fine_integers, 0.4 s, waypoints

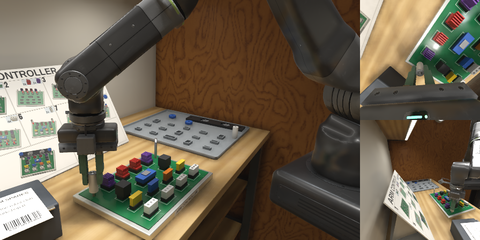R 396 461 66, 0 0 -100, -51 -86 0, 18. Base. Camera -105 638 375, 73 -61 -32, -63 -78 4
39609,46134,6631,30296,-8251,-51,1836,0,0,0

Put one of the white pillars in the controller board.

39634,46116,5296,30315,-8259,-30,0,-28,-14,6
